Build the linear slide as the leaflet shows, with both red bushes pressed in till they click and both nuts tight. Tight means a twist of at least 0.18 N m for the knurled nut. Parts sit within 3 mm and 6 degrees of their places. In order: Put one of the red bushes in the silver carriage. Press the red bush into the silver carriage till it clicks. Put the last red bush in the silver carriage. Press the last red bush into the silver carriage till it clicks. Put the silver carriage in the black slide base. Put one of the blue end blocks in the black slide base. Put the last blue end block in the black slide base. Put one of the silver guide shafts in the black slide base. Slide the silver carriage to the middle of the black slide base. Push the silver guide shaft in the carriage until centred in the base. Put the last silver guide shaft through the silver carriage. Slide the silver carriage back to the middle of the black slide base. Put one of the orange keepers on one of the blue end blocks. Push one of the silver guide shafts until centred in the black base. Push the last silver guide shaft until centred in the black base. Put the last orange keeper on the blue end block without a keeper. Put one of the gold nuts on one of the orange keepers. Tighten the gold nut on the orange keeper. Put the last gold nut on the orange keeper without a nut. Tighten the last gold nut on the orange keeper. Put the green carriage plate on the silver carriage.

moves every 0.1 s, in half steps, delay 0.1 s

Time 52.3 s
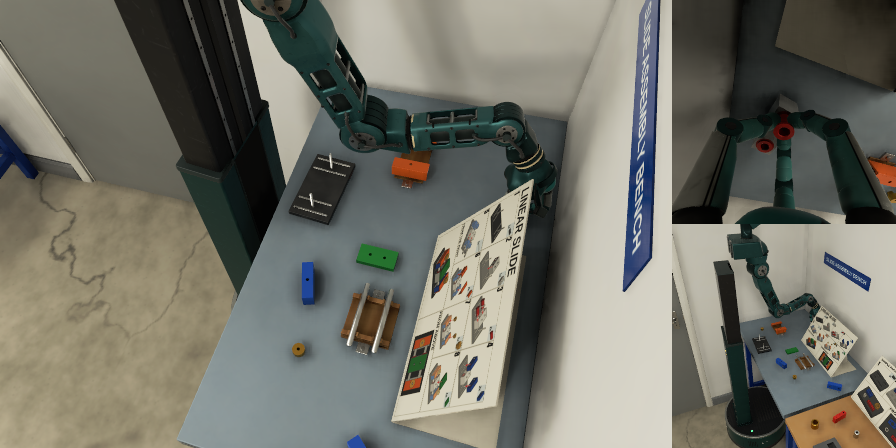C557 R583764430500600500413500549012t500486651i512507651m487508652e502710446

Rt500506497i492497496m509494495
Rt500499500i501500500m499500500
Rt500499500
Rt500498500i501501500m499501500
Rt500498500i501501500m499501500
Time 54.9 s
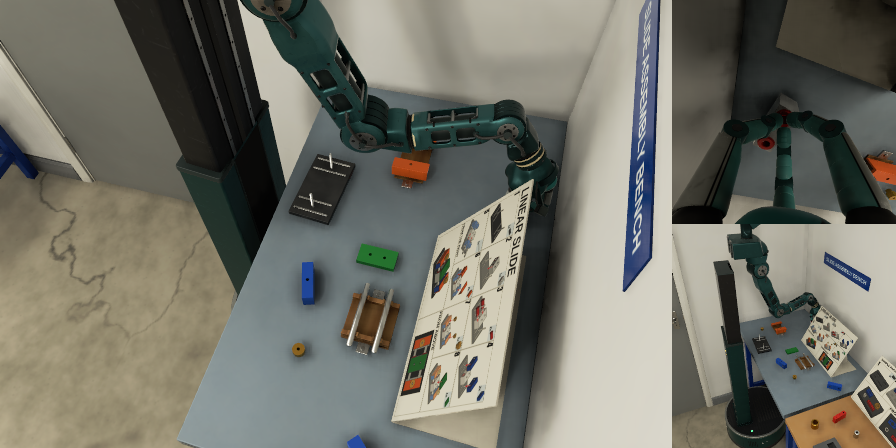C557 R584762430500600500413500549004t500490652i509505653m491505652e503710446

Ri499500500
R500504500m500500501
R500508500
R500510500
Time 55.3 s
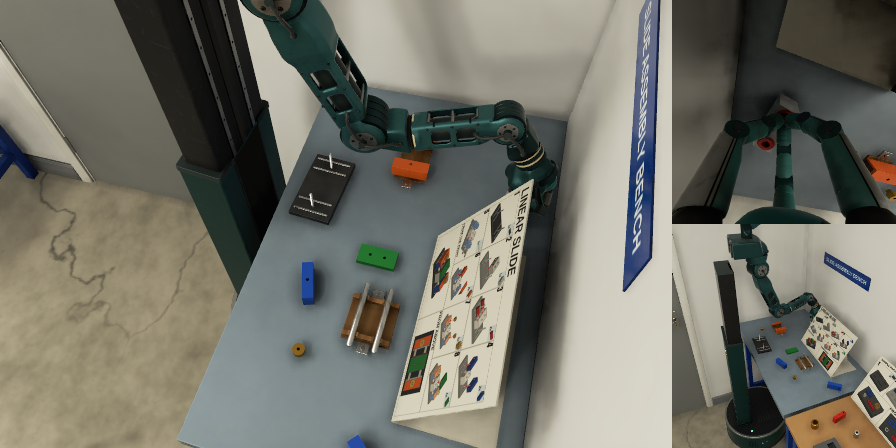C557 R584763430500600500413500549003t500490653i508505653m492505652e503710446

R500508500
R500508500
R498508501
R500508500
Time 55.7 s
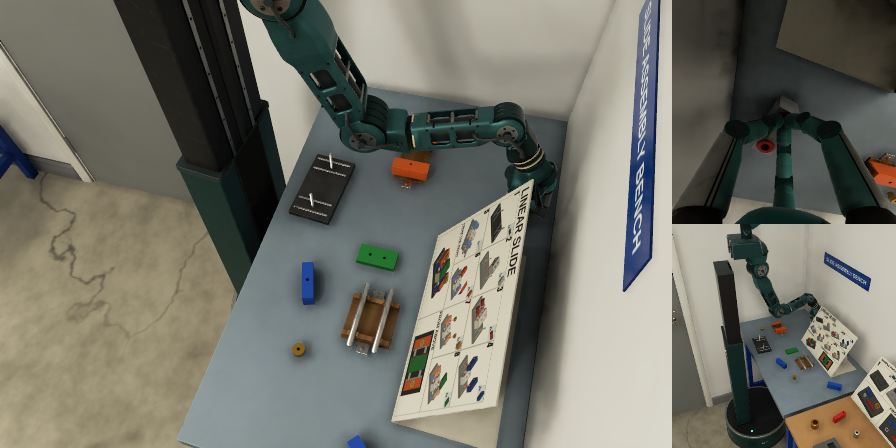C557 R584764430500600500413500549002t500490653i508505652m492505652e503710446

hold
Ri501501500
hold
R500506503t500499500i502501501m498501501
R497492505501504502500t500493500i508505501m492504501
R496472511501506502500t500488500i514508501m485508501
R496464530500516500500t500484500i517510500m483510500
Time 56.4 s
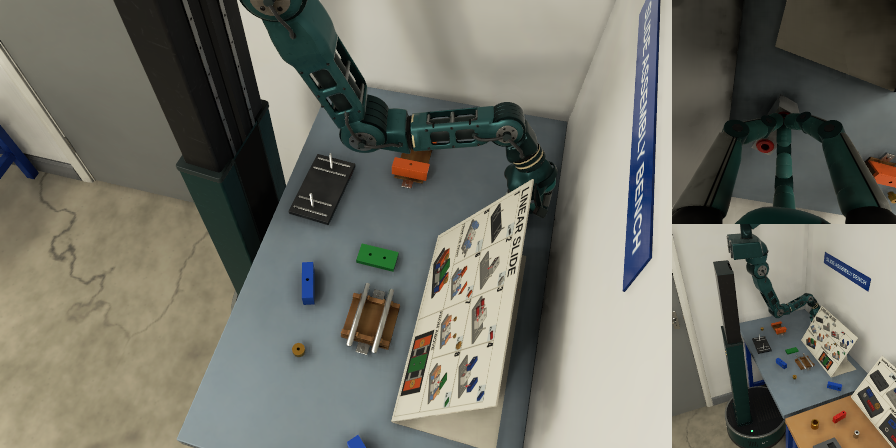C557 R583763430500600501414500550010t500487653i512507652m489507653e503710447

R496470551500528500500t500482500i516509500m484509500
R502480557500536500500t500482500i515509500m485509500
R509480553498538501500t500482500i515508500m485509500
R515482548498536501500t500482500i515509500m485509500
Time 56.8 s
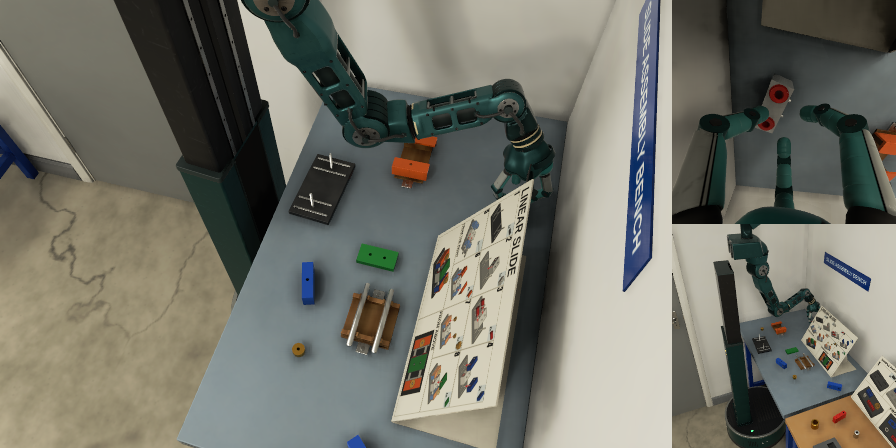C557 R583757440501600500425500566054t500465653i531518653m470518653e505709451

R518484542498536501500t500482500i516509500m484509500
R519484534497536503500t500482500i516509500m484509500
R518484530497536503500t500482500i516509500m484510500
R513488521497536503500t500482499i516509499m484509499
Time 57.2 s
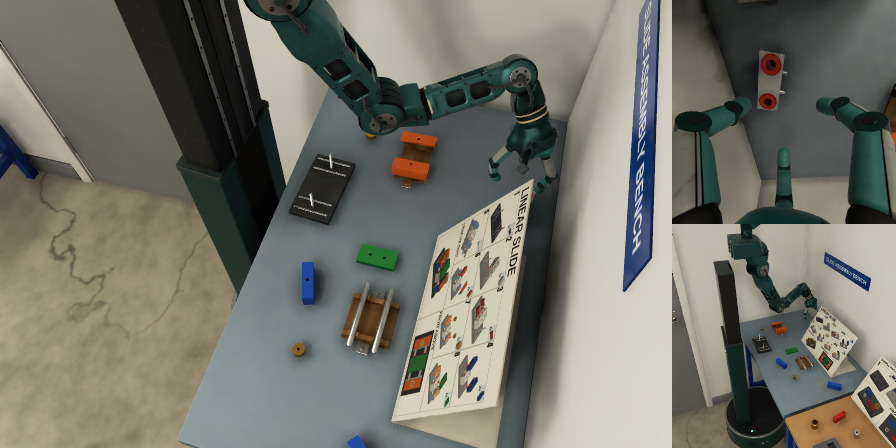C557 R587754448499600499445501584097t500442653i549528653m451528653e513705456

R505492512498538501500t500488499
R492506494500538500500
R479522473503536497500
R473532460503536497500i501501500
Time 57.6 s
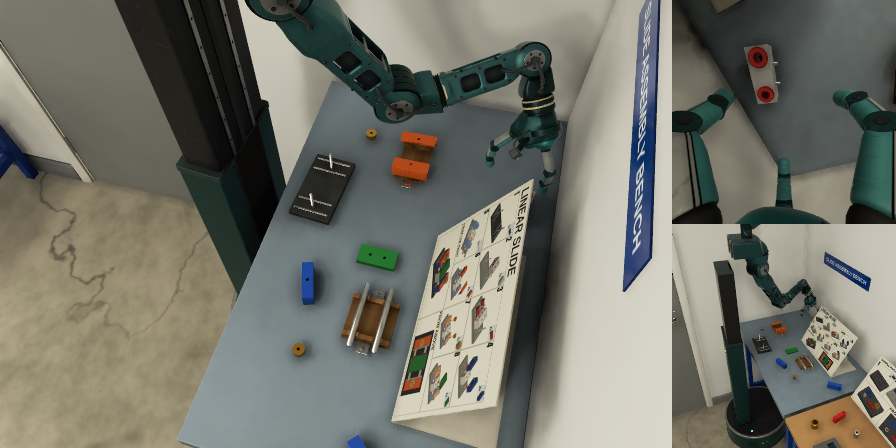C557 R587754449499600498469501595127t500428652i562536652m438536652e516703456

R475532458503536497500
R479526463502536499500
R484518469500534500500
R493508480500522500500
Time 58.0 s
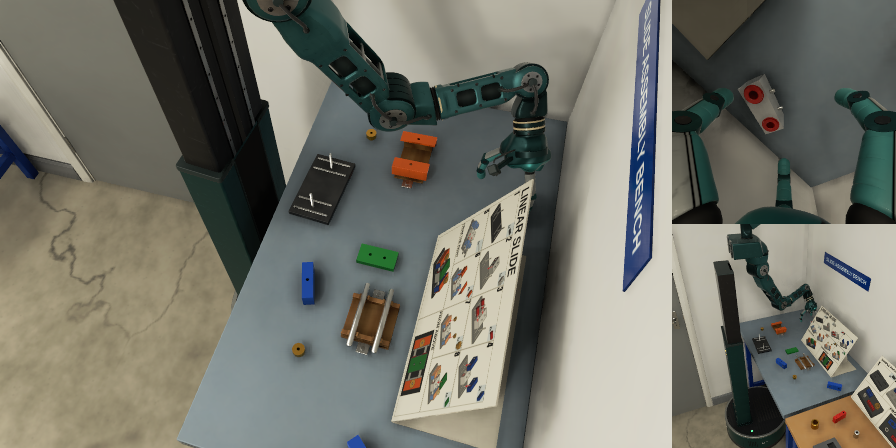C557 R582760441500600500495500600128t500428652i563536652m438536652e515704453

R498504491500510500500
hold
hold
hold
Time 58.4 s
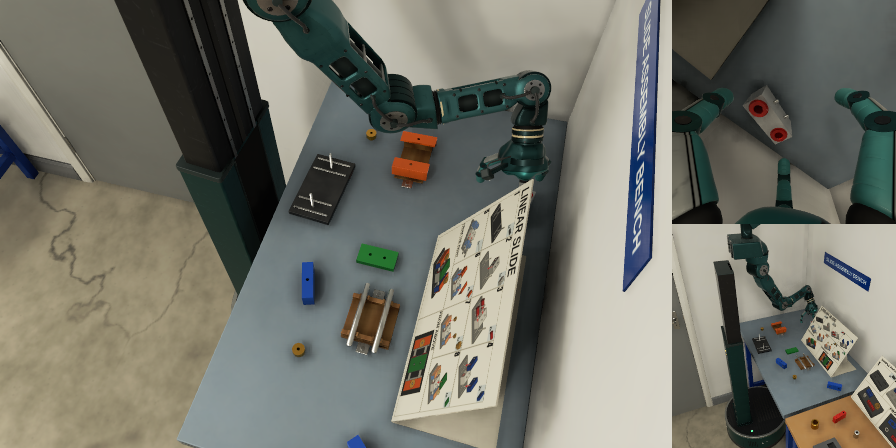C557 R581760439500600500503500600128t500428652i563536652m438536652e515704453

R500520500
R500540500
R500546500
R500540500
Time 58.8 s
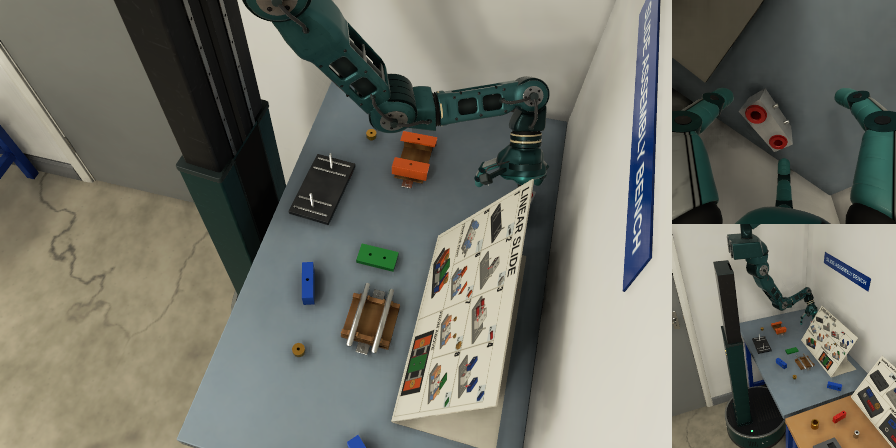C557 R581766439500600500503500600128t500428652i563536652m438536652e515704453

R500524500500502500500
hold
hold
hold
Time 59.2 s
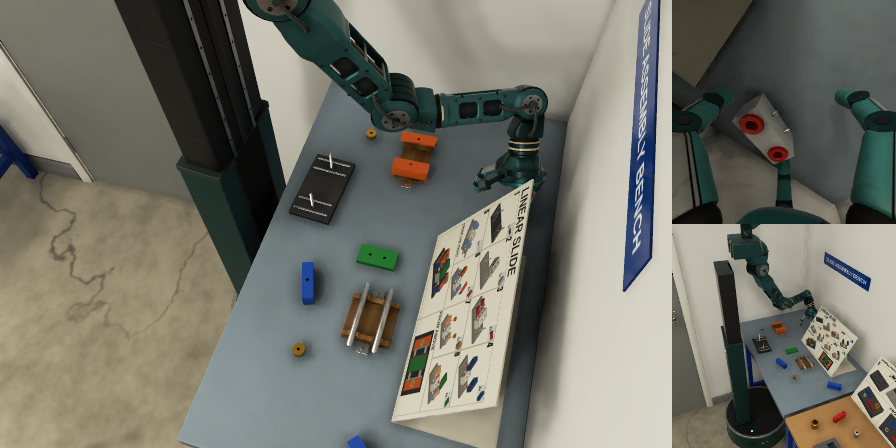C557 R581770439500600500503500600128t500428652i563536652m438536652e516704453

Rt500515501m516491501
Rm518490502
Rt500514500m517490501
Rt500509499m514492499
Rt500508498m515491498
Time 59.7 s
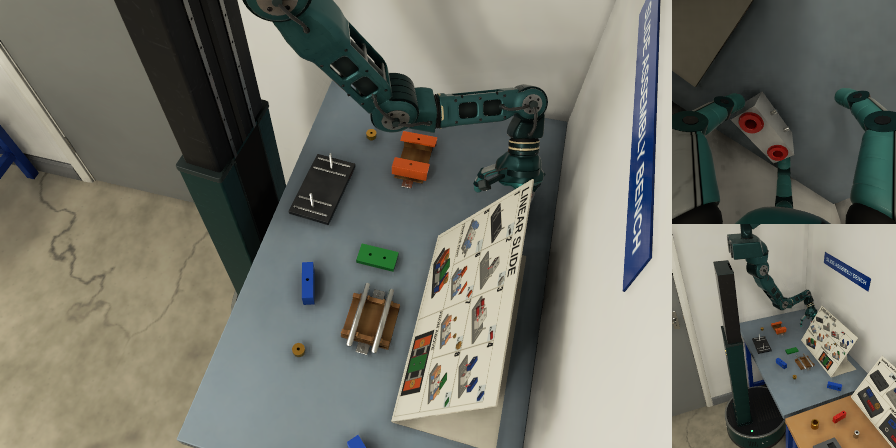C557 R581770439500600500503500600107t500442653i563536652m453527654e516704453

Rt500510498m517490498
Rt500513498m517490497
Rt500519498m517490498
Rt500524497
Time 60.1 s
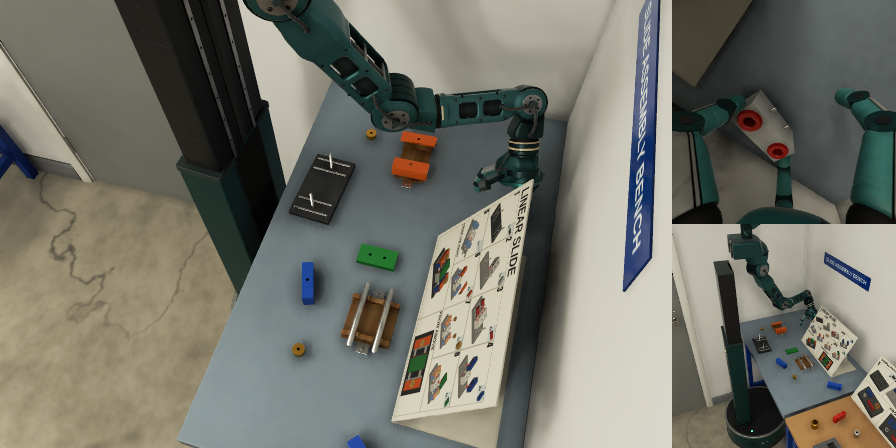C557 R581770439500600500503500600105t500442652i563536652m455526653e516704453

Rt500527497
Rt500527497
hold
R501496502
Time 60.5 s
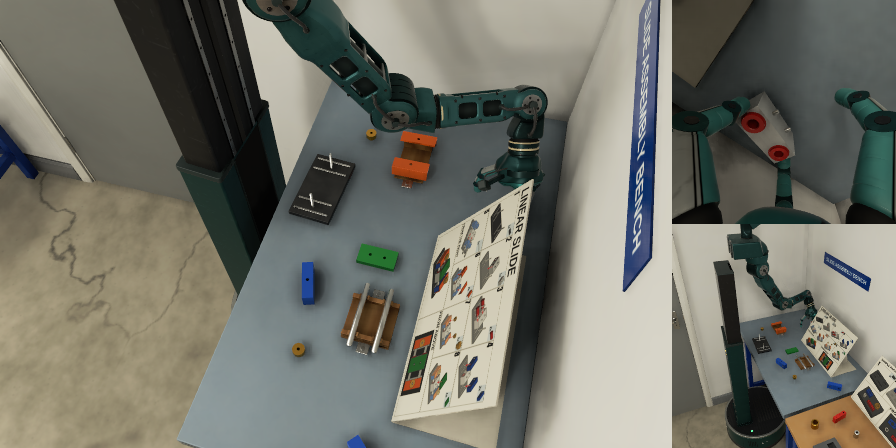C557 R581770439500600500503500600104t500449652i563536652m450529653e516704453

R501476502500498497500
R505450503501498492500
R511432506499496480500
R514420509499494469500
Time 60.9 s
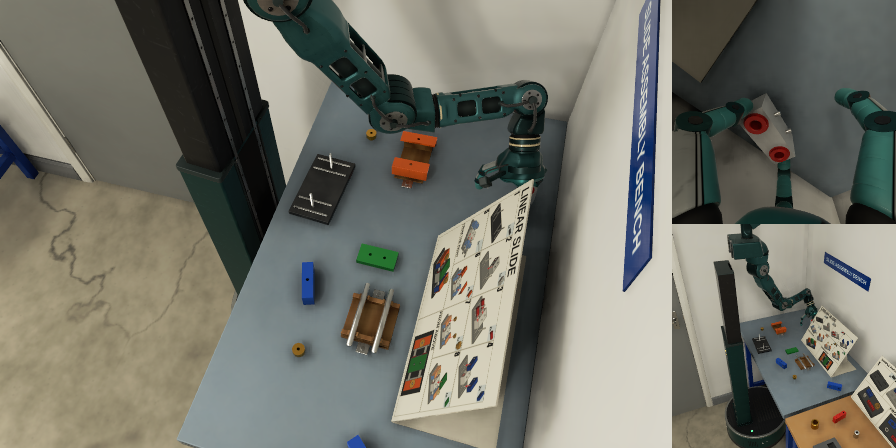C557 R582763439504600501502499600104t500451653i563536652m449530653e513706453

R508408509498492464500
R501396504497492463500
R493392498494492466500
R486388493492492467500
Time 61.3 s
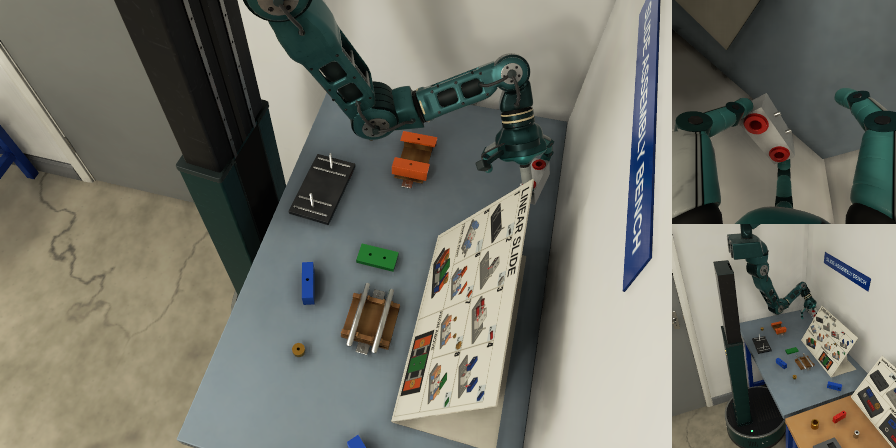C557 R584744441529596500497501600104t500451653i563536652m449530653e503710453

R480388489492494470500
R473390484492496472500
R465396475490498477500
R458400467487500479500
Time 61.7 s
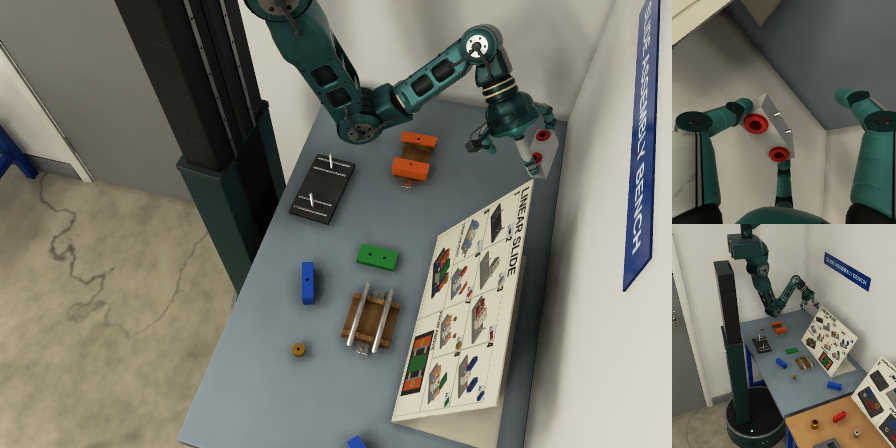C557 R580721438548588496494508599104t500451653i563536652m449530653e498712453

R451410458485504486500
R443422449485508492500
R435444437486512499500
R426468429487516509500
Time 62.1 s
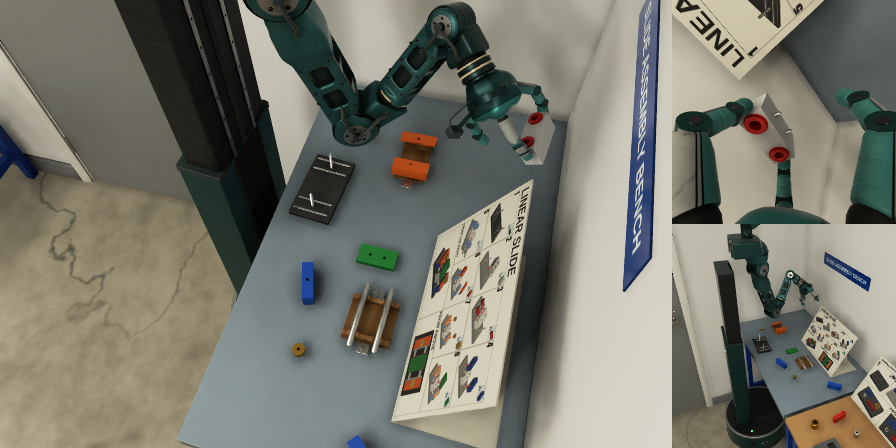C557 R569703428555582486498518598104t500451653i563536652m449530653e497712451

R421496428489518520500
R420518432491520529500
R423534442493518535500
R428540451496518535500
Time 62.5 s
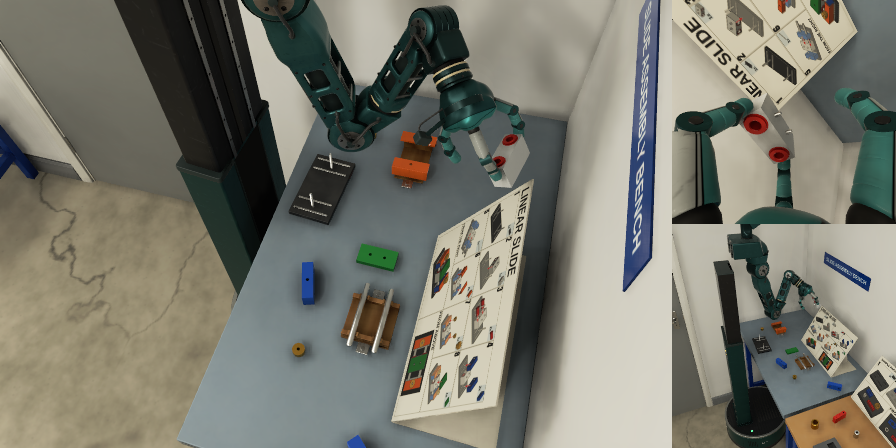C557 R553704414540588474507526596104t500451653i563536652m448530653e494713448

R433544460499516535500
R436546466500514537500
R441546472502512538500
R446546478503512537500
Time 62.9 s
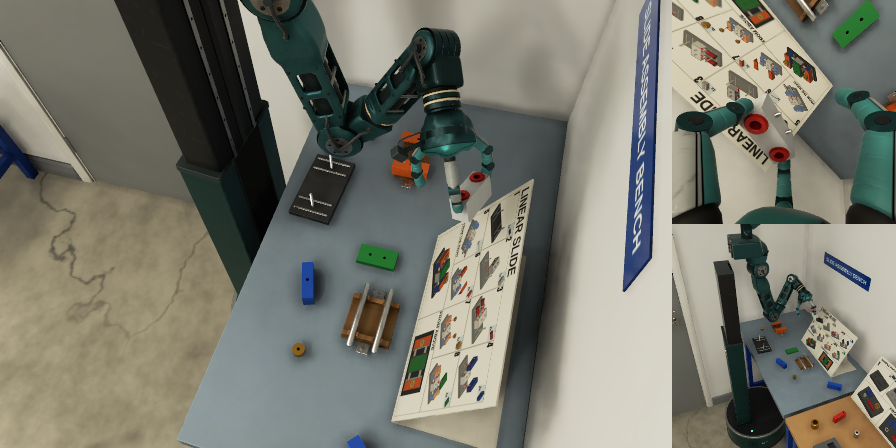C557 R538714405513595471510528595104t500451653i563536652m448530653e490714447

R453546482503510537500
R457546484506508537500
R464548489507506536500
R472548492506506534500
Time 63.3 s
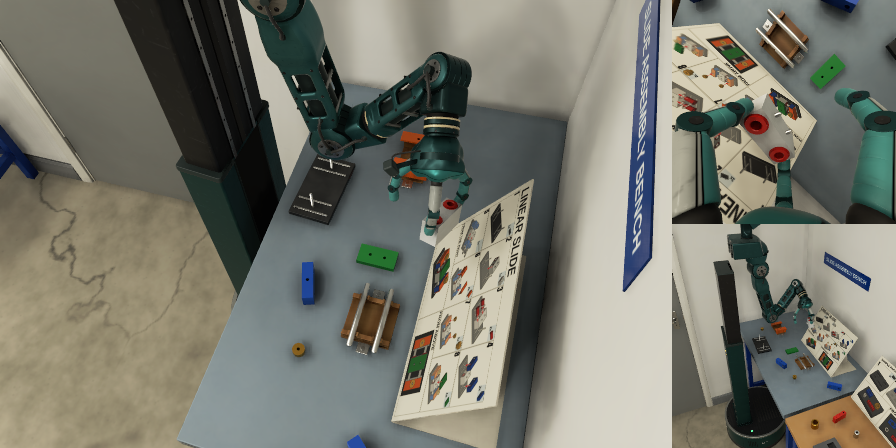C557 R528724402485595474508527596104t500451653i563536652m448530653e488715446

R485530497504504523500
hold
hold
hold
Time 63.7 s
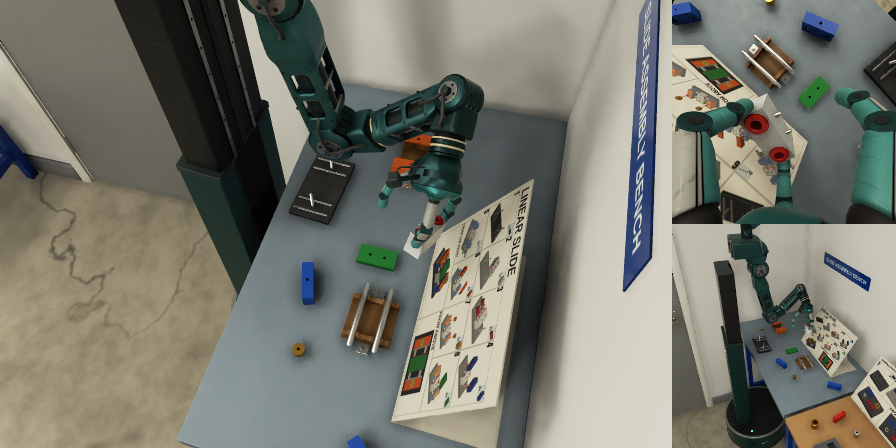C557 R524729401471593477507526596104t500451653i563536652m448530653e488715446

hold
B500500505
B500500518
B500500537
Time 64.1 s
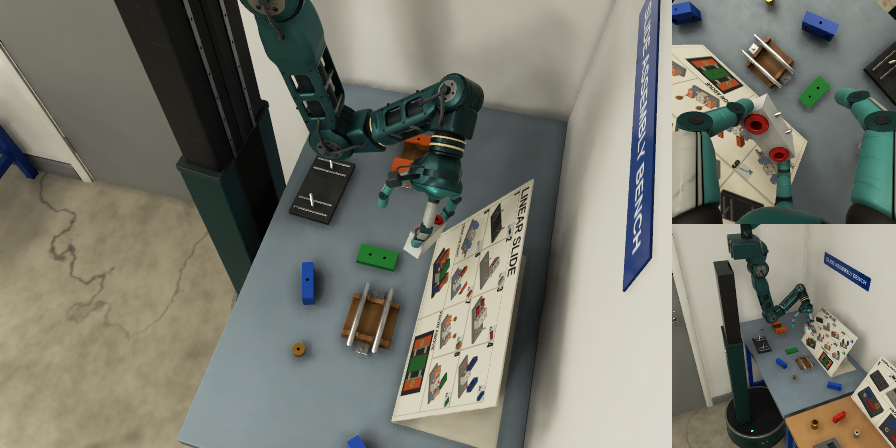C557 R525729402472593477506526596104t500451653i563536652m448530653e488715446

B500500553
B500500561
R501498504 B500500562
B500500556
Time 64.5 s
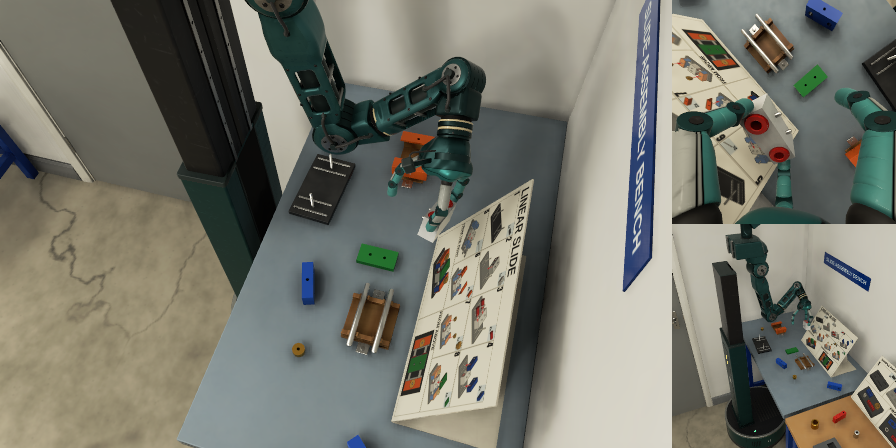C557 R531729411475593474494526597104t500451653i563536652m448530653e489715451

B500500542
B500500523
R499498496
B500500501
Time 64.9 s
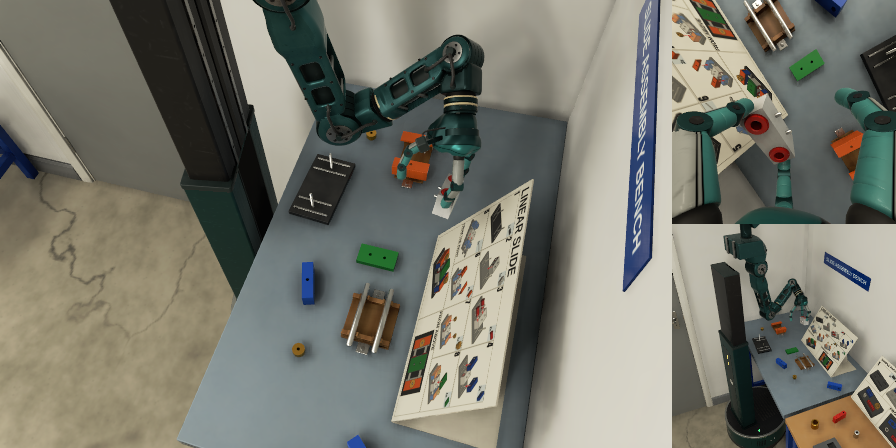C557 R537729422478593471482526595104t500452653i563536652m448530653e490715455

B500500501
B500500504
B500500506
B500500509
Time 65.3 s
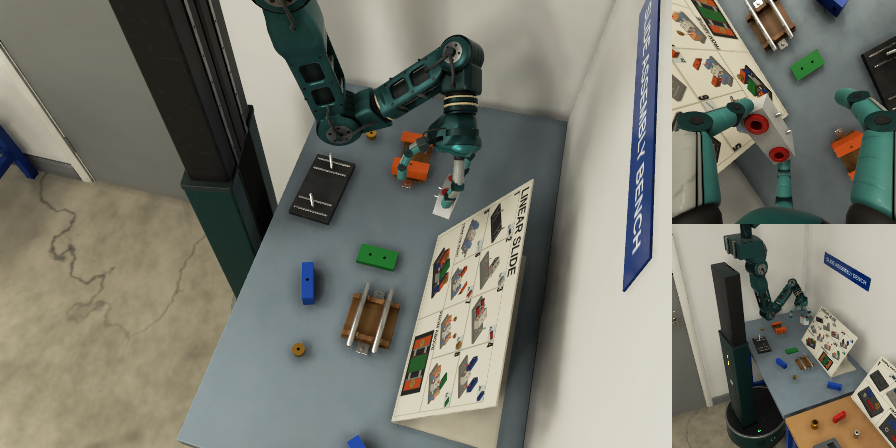C557 R537729422479593471481526595104t500452653i563536652m448530653e490715456

B500500510
B500500511
B500500512
B500500513
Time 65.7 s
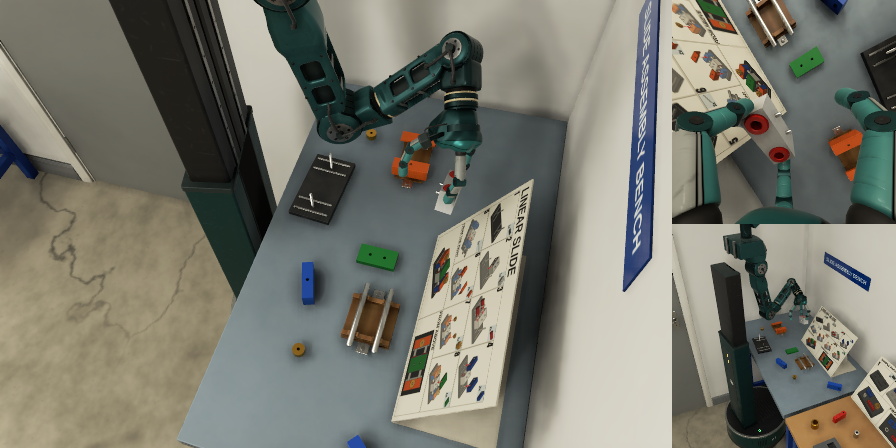C557 R538729425479593470478526594104t500452653i563536652m448530653e490715457

B500500514
B500500515
B500500517
B500500517
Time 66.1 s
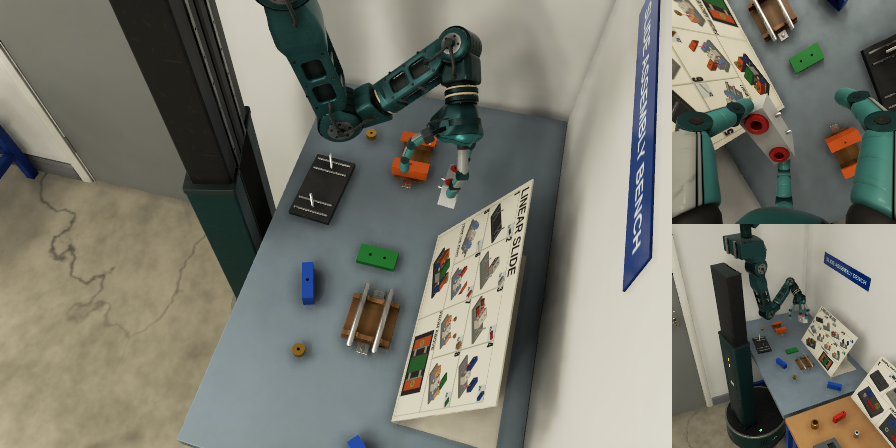C557 R539729428481593469474526593104t500452653i563536652m448530653e490715458

B500500518
B500500518
B500500518
B500500518
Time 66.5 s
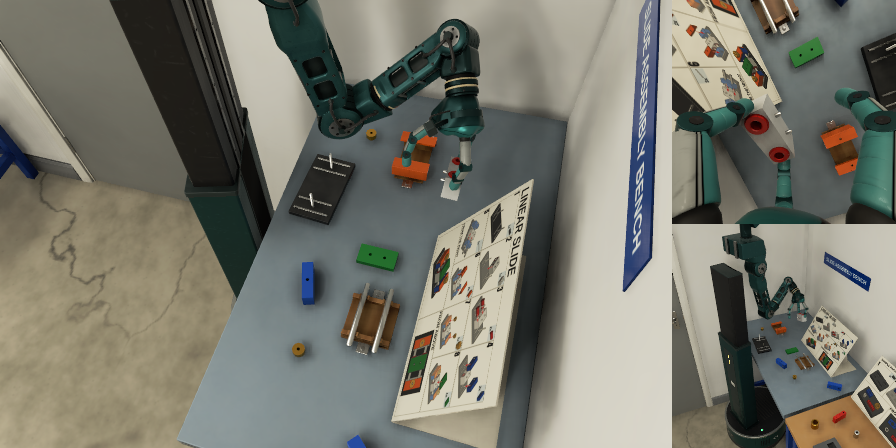C557 R541729433482593468470526592104t500452653i563536652m448530653e490715460

B500500519
B500500519
B500500518
B500500518
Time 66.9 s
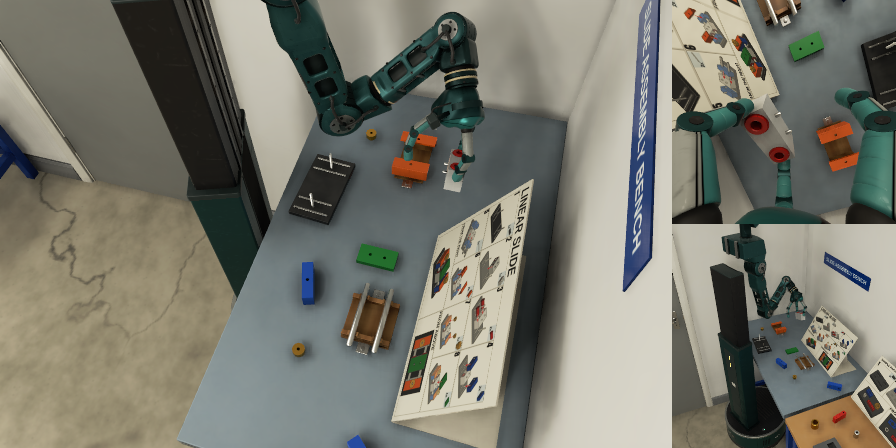C557 R542729437484593467465526590104t500452653i563536652m448530653e490715462

B500500517
B500500517
B500500516
B500500515
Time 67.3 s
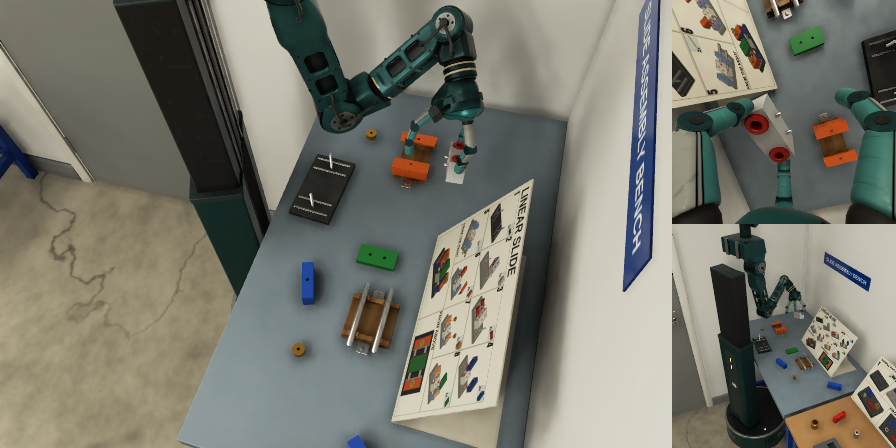C557 R543729442486593466460526588104t500452653i563536652m448530653e489715464

B500500514
B500500513
B500500512
B500500510
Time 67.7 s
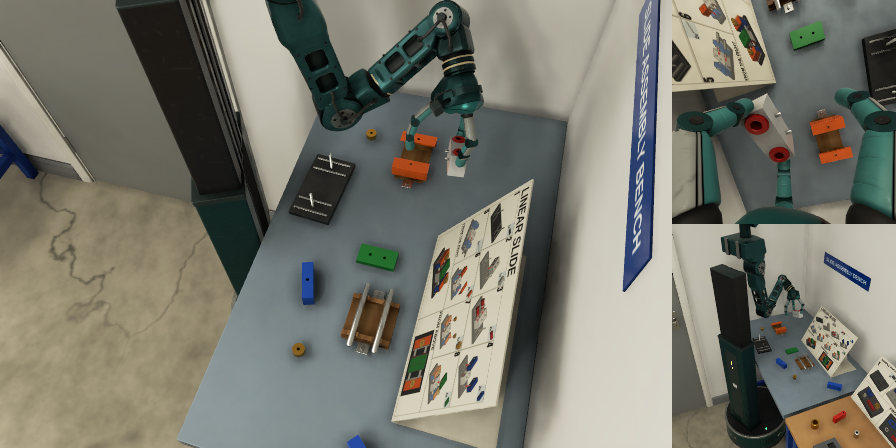C557 R543729446487593466457526587104t500452653i563536652m448530653e489715466

B500500509
B500500507
B500500506
B500500504
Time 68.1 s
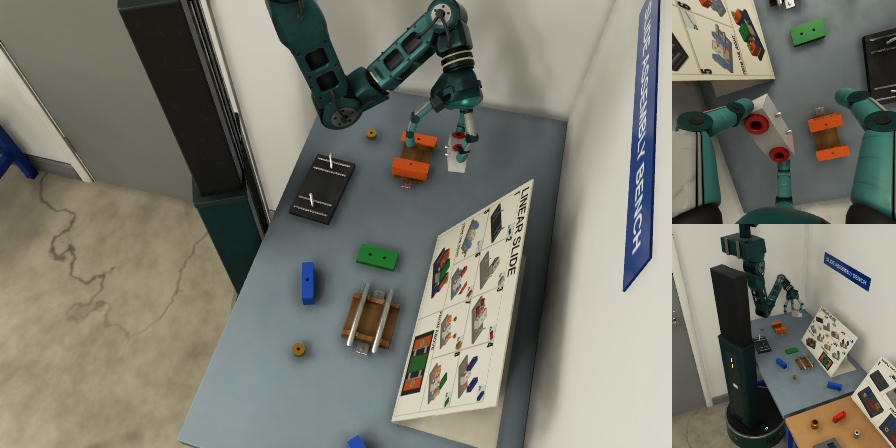C557 R544729448488593466455526585104t500452653i563536652m448530653e489715466

B500500503
hold
hold
hold
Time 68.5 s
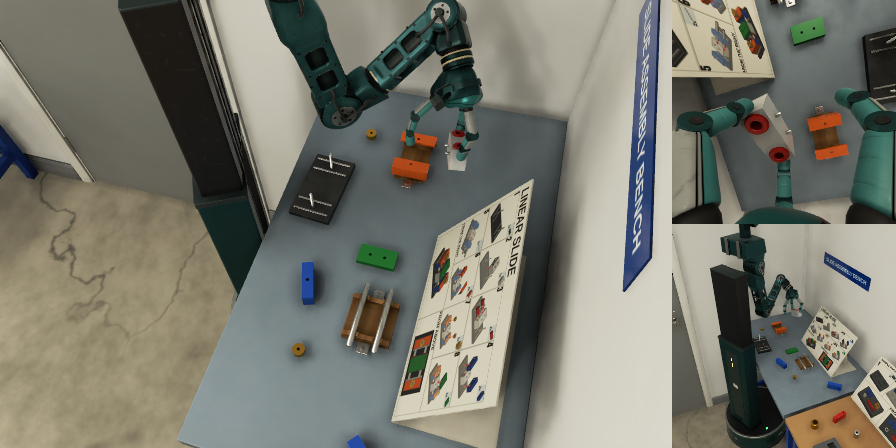C557 R544729448488593466454526585104t500452653i563536652m448530653e489715467

hold
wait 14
B499500502
B495500508
B489500518
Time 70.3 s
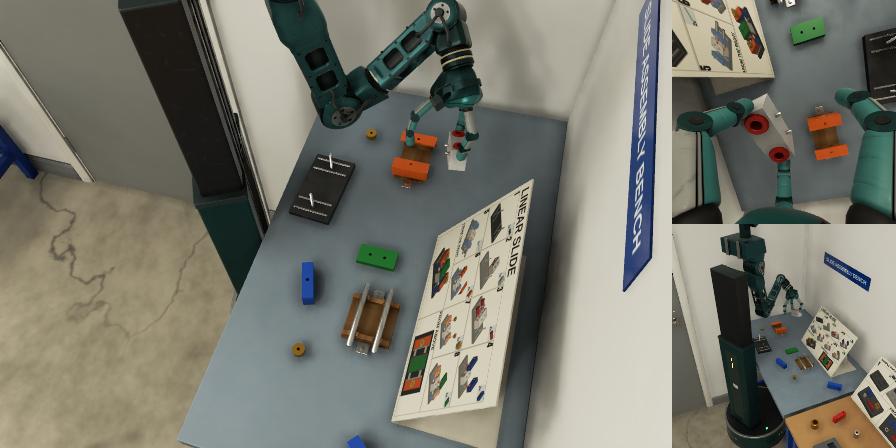C557 R544729449488593466454526585104t500452653i563536652m448530653e489715467

B482500528
B476499537
R493496501 B470499546
B465498553
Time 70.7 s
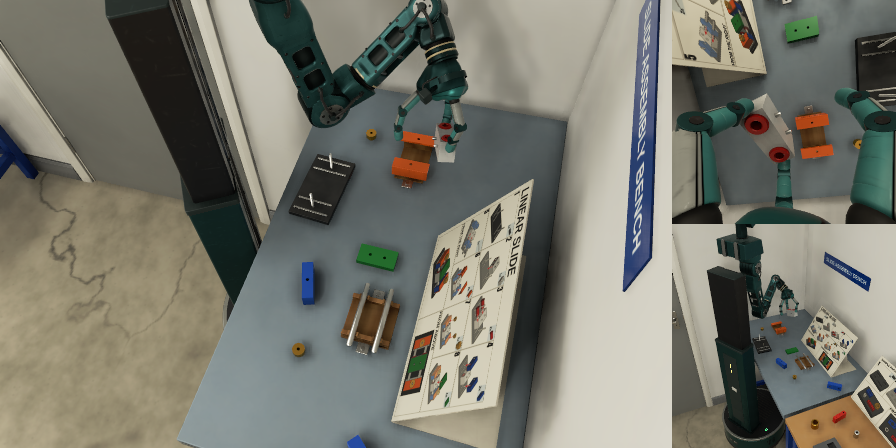C557 R535729456492593464445526580104t500452653i563536652m448530653e478715468

B461498561
R498498501 B457497567
B453497572
B450497577
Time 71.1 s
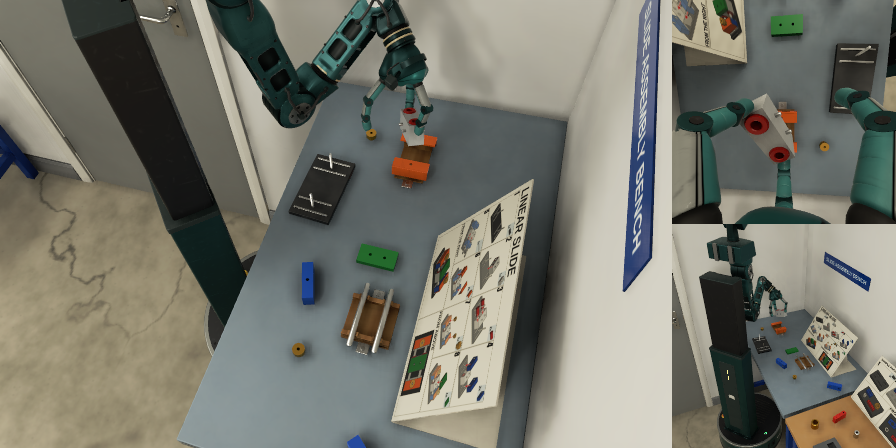C557 R517729468499593463431526568104t500452653i563536652m448530653e459715468

B447496581
B446496584
B445496584
B445495584
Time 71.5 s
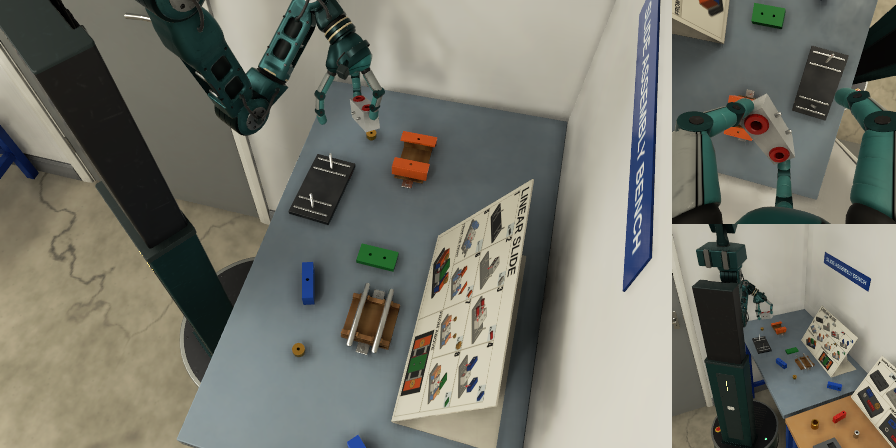C557 R491729476507593464417526550104t500452653i563536652m448530653e435715463

B445495585
B447496582
B448496578
B451496575
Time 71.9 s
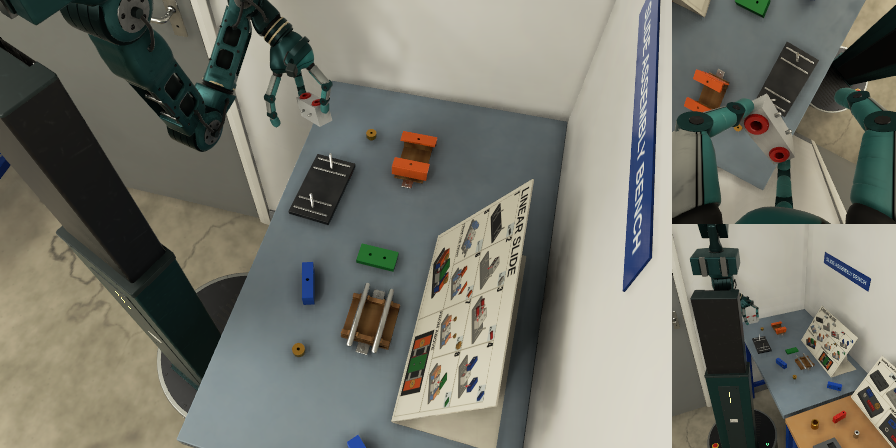C557 R464729478516593467408526528104t500452653i563536652m448530653e413715452

B454496571
B459497563
B463497555
B467498548
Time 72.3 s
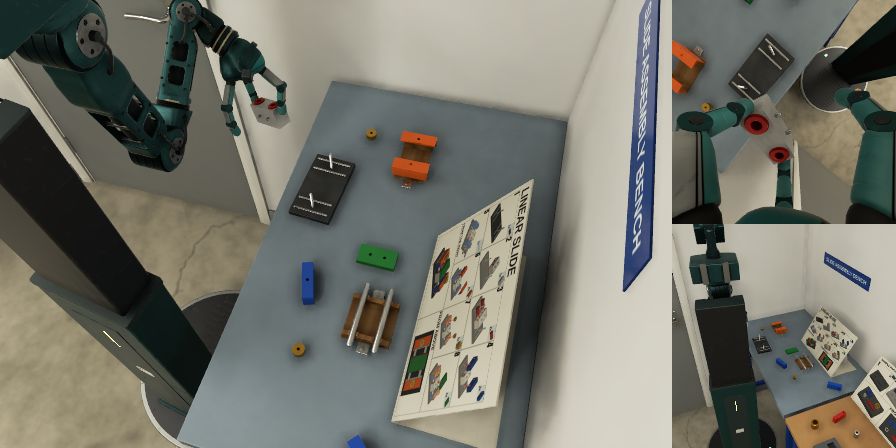C557 R443729475522593471404526510104t500452653i563536652m448530653e397715440

B473498540
R503498500 B479499532
B485499523
B491499514
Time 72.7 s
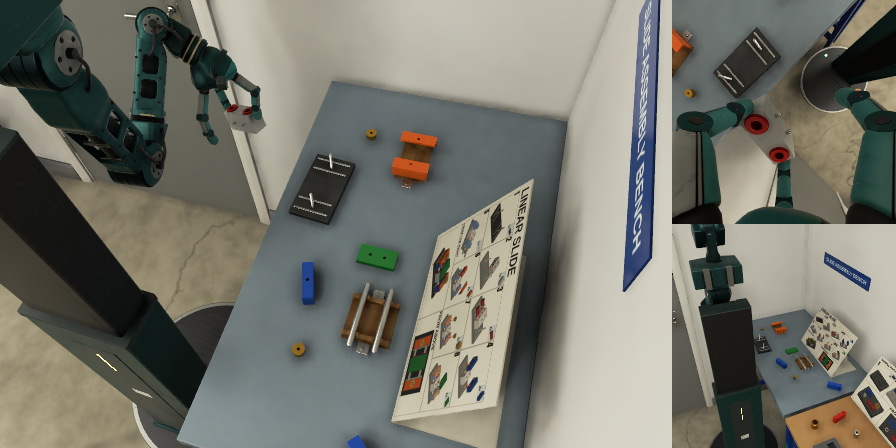C557 R432729471525593473403526501104t500452653i563536652m448530653e390715432

R503500503
B500499498
B500499489
B500499480
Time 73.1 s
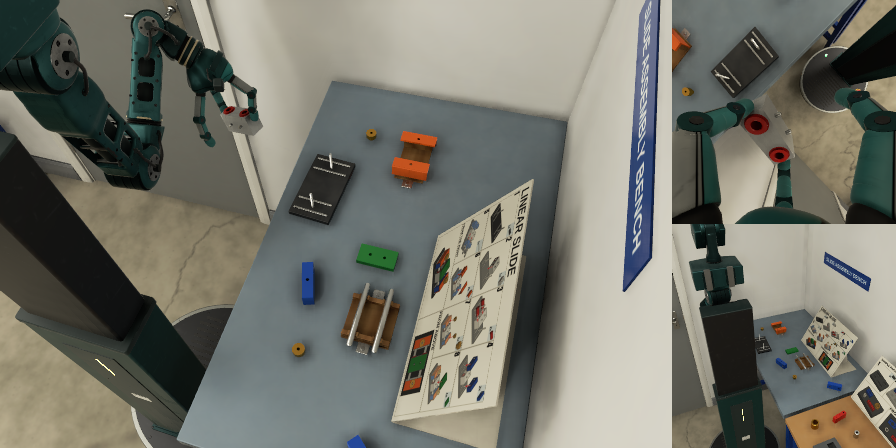C557 R433729471524593473403526501104t500452653i563536652m448530653e390715431

R500498497 B500499470
B500499462
B500499454
B500499447
